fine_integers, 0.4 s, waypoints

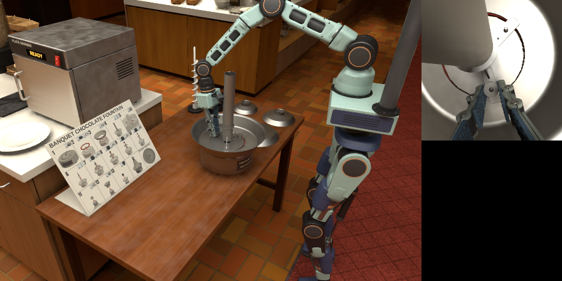R 546 85 138, -22 8 -97, 32 95 0, 23. Base. Camera 151 1313 923, 27 -80 -54, -95 -33 1
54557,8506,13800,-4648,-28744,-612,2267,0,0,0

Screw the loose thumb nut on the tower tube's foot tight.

54560,8349,13798,-8723,-27851,-1095,1630,15,8,0
